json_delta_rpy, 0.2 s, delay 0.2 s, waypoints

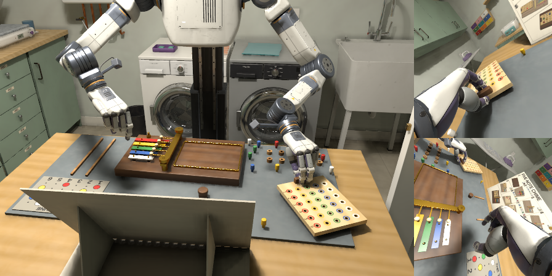R 559 -181 1022, 0 1 -100, 54 84 0, 30, tips 15 16 124, 15 77 125, 6 44 74, -10 40 66, -22 39 59. L 562 344 897, 40 17 -90, -83 -36 -43, 11, tips 15 -35 124, 23 -61 125, 6 -61 125, -10 -43 56, -22 -42 51. Base. Camera 1418 181 1490, -87 -11 -48, -12 99 -2

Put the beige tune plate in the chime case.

{"right": {"position": {"x": -0.2, "y": 0.5, "z": 0.1}, "rotation": {"roll": -0.1, "pitch": 0.0, "yaw": -0.9}, "thumb": {"thumb_x": 1.4, "thumb_y": -0.8, "thumb_z": -0.1}, "index": {"index_x": 0.0, "index_y": 0.1, "index_z": 0.0}, "middle": {"middle_x": 0.0, "middle_y": -0.4, "middle_z": -0.7}, "ring": {"ring_x": -0.1, "ring_y": -0.1, "ring_z": -1.0}, "little": {"little_x": 0.2, "little_y": 0.4, "little_z": -0.1}}, "left": {"position": {"x": 0.1, "y": -0.1, "z": 3.8}, "rotation": {"roll": 0.1, "pitch": -0.3, "yaw": 0.0}, "grip": 0.00, "thumb": {"thumb_x": 4.2, "thumb_y": -28.7, "thumb_z": -12.6}, "index": {"index_x": -2.2, "index_y": 15.2, "index_z": -6.0}, "middle": {"middle_x": -0.7, "middle_y": 14.1, "middle_z": -7.0}, "ring": {"ring_x": -0.2, "ring_y": -0.3, "ring_z": -0.2}, "little": {"little_x": 0.4, "little_y": 0.0, "little_z": 0.0}}}
